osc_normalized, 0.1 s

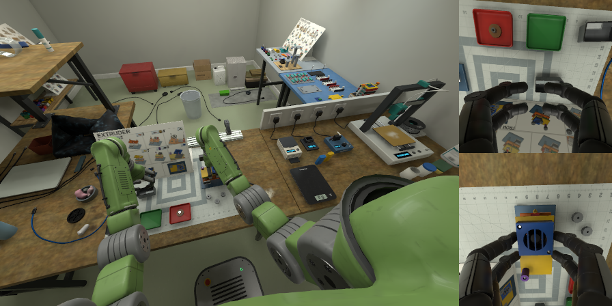R 563 -69 94, 0 0 -100, -100 7 0, 52, tips 18 -34 146, 18 34 146, -18 34 146, -18 -34 146. L 543 251 139, 0 -4 -100, 2 100 -4, 22, tips 18 19 131, 18 -19 131, -18 -19 131, -18 19 131. Base. Camera 108 -21 789, 60 -19 -78, -29 -96 0

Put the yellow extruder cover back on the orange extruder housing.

[0.001, 0.000, -0.016, 0.000, 0.000, 0.000, 0.41, 0.000, 0.000, 0.000, 0.000, 0.000, 0.000, 0.000, 0.000, 0.000, 0.000, 0.000, 0.000, 0.000, 0.000, 0.000, 0.000, 0.000, 0.000, 0.65, 0.000, 0.000, 0.000, 0.000, 0.000, 0.000, 0.000, 0.000, 0.000, 0.000, 0.000, 0.000, 0.000, 0.000, 0.000]
